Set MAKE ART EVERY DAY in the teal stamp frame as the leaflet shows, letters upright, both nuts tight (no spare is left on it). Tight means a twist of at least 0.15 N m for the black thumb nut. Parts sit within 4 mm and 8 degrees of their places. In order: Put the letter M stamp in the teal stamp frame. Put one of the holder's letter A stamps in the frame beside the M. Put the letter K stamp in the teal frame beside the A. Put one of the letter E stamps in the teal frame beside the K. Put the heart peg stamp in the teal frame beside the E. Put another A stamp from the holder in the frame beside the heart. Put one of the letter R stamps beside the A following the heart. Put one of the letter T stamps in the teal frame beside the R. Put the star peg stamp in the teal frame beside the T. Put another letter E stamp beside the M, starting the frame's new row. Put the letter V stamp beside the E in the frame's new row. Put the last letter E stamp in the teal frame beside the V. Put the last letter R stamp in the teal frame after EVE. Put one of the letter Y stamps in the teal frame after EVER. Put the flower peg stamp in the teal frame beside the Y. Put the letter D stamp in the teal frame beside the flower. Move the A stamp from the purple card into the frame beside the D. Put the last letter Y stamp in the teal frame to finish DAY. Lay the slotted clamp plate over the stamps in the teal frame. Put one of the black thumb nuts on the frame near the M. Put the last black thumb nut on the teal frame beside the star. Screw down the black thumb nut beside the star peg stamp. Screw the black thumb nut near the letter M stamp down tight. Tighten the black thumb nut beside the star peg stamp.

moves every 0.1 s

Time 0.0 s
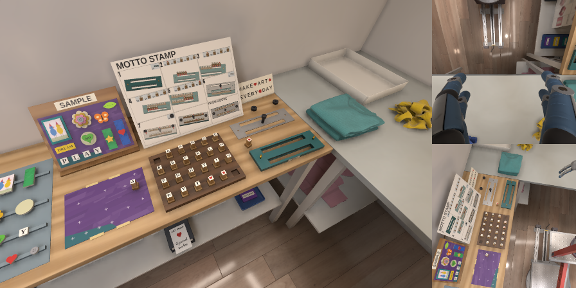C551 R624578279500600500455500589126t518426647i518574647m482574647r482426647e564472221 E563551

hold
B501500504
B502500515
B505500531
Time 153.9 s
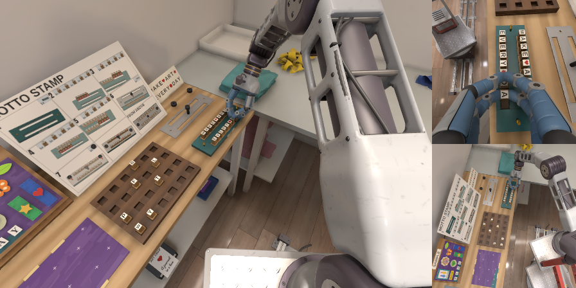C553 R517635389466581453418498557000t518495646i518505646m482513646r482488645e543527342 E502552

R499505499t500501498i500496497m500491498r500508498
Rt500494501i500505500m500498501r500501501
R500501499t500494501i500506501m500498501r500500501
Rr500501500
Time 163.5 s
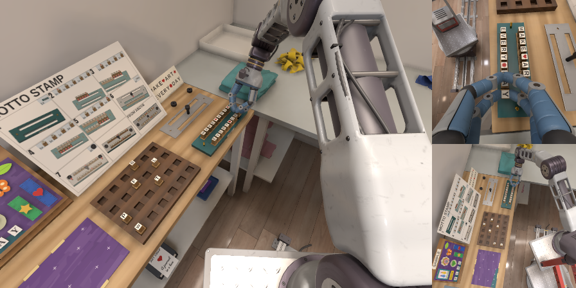C553 R520632393467582454417499556000t518494645i518505646m482514647r482490647e545528343 E502552

R500507500
R501507500
R500507500
R499507500t500509495i500485491m500479491r500519490
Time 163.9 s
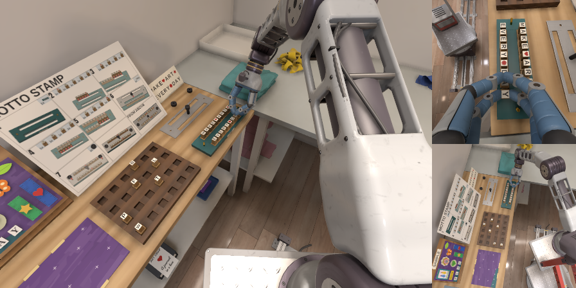C553 R520635393467582454417499556000t518494645i518505646m482514647r482490647e545530344 E502552

R499505501t500501499i500497497m500489496r500508496
R499503501t500495501i500506501m500497500r500500499
Rt500495501i500507501r500499500
R500500500
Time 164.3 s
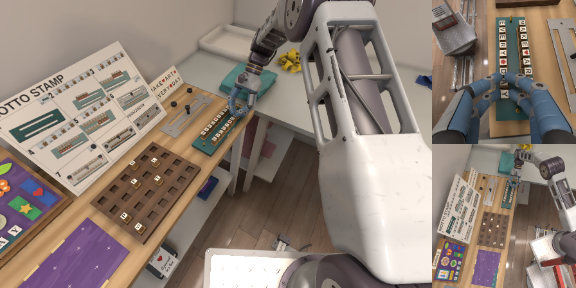C553 R520636393467582454417499556004t518490646i518510646m482514647r482487647e544531344 E502552

Rm500496499
Rr500502499
Rm500496498
Rt500497500i500503500m500498498r500500498
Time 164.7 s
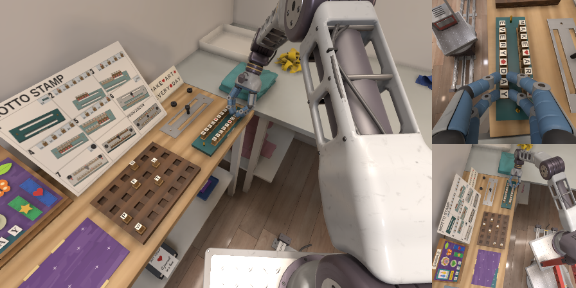C553 R520636393467582454417499556007t518489646i518512646m482513647r482486647e544531344 E502552

R500501500t500494500i500506500m500502498r500497498
R500502500t500494500i500506500m500504499r500496499
Rm500505499r500496499
R500499500m500503500r500498500
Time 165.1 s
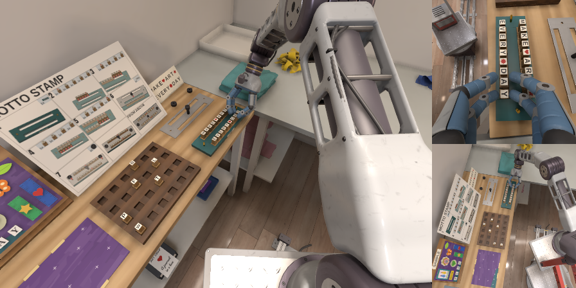C553 R520636393467582454417499556019t518482646i518517646m482517645r482482646e544531344 E502552

R499496501m500502501r500499501
R499491501t500497500i500503500m500504501r500497501
R499484500t500494500i500506500m500506501r500494501
R498477499
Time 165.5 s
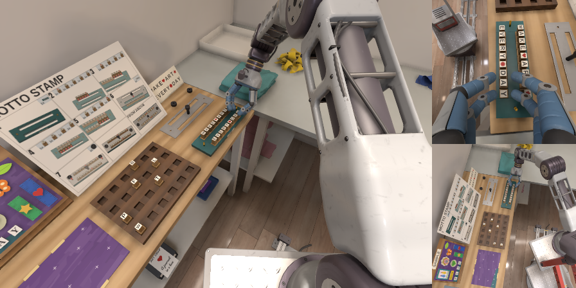C553 R520631393467582454417499556027t518478646i518521646m482522647r482478647e544529343 E502552

R496471500
R490470502
R477479504
R463489506
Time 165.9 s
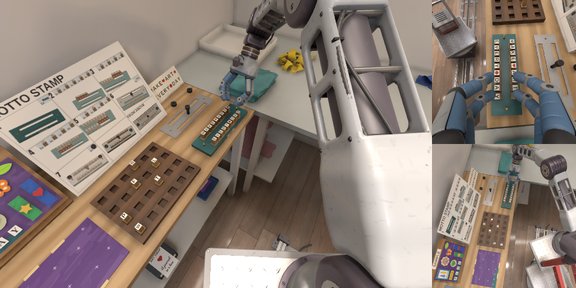C553 R513621394467583454417499556031t518476646i518524646m482524647r482476647e542524341 E502552

R454496507499499500500
R450499507
R446500507
R444500508500499500500
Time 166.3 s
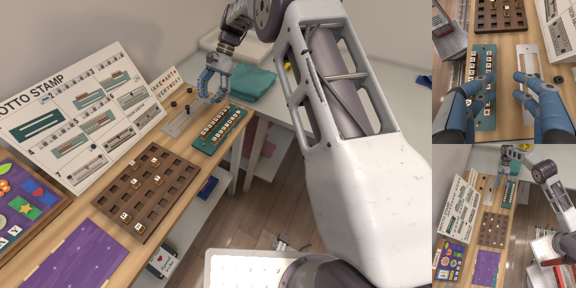C553 R492620397468582453417500555031t518476646i518524646m482524647r482476647e531530342 E502552

R445501509
R450505509
R461510507499500500500
R474516505
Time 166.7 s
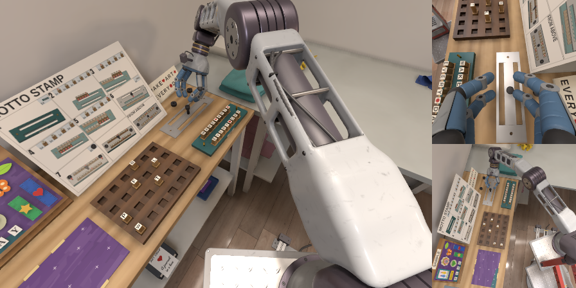C553 R473623400470582452416501554031t518476646i518524646m482524647r482476647e519543344 E502552

R487519503500500501500
R495517501
R499510500
hold
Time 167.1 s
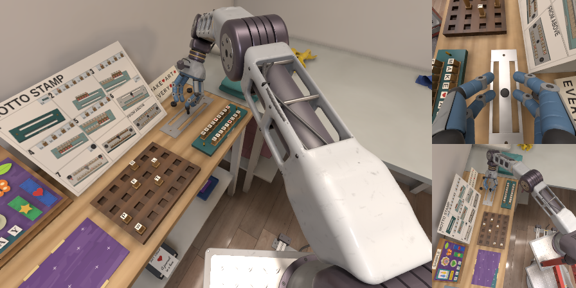C553 R471629401469582452416500554031t518476646i518524646m482524647r482476647e518550345 E502552

R500500500
hold
R499501500
R499505499
R498509498
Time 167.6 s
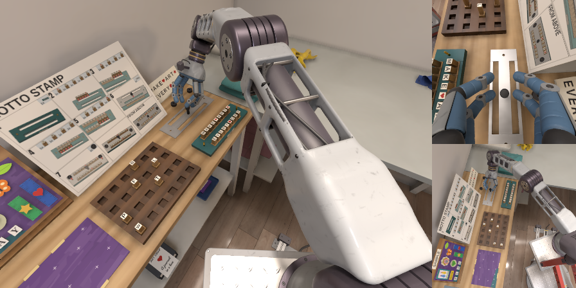C553 R470630401469582452416500554031t518476646i518524646m482524647r482476647e517550345 E502552

R498511498
R498511498t500502500i500498500m500497500r500503500
R500510499t500505500i500495500m500495500r500505500
R500507499m500495500r500505500
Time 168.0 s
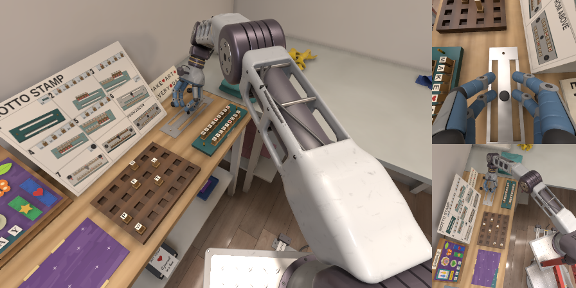C553 R470634400469582452416500554026t518479646i518521646m482521647r482479647e517552345 E502552

R500504500t500505500i500495500m500495500r500505500
Rt500505500i500495500m500495500r500505500
Rt500505500i500495500m500495500r500505500
Rt500505500i500495500m500495500r500505500
